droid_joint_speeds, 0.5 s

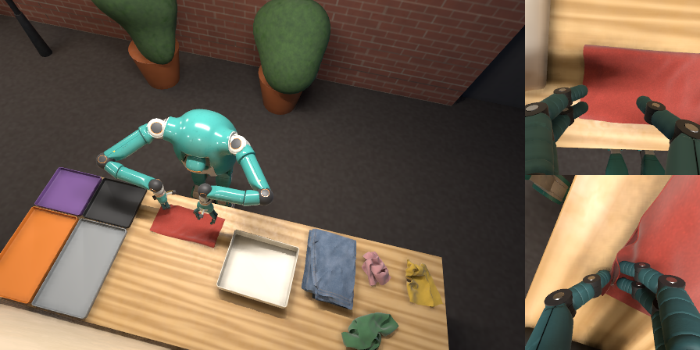R joints 78 61 -76 129 -109 79 -129, 355 -151 823, 4 3 -100, 82 57 5, 8, tips 0 -11 146, 12 15 146, -12 13 147. L joints 86 62 -62 129 -107 92 -5, 428 140 948, 30 0 -95, 0 -100 0, 59, tips 0 38 146, 12 -38 147, -12 -38 147. Torso joints 455. Base. Camera 920 493 2483, -48 -6 -87, -22 97 5

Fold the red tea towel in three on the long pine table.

[0.00, 0.00, 0.00, -0.01, 0.00, 0.00, 0.00, 1.00, 0.000, 0.011, 0.000, 0.000, -0.017, 0.000, 0.000, -0.014, 0.000, 0.00, 0.00, 0.00, 0.00, 0.00, 0.00, 0.00, 0.53, 0.000, 0.000, 0.000, 0.000, 0.000, 0.000, 0.000, 0.000, 0.000, 0.000, 0.000, 0.000, 0.000]
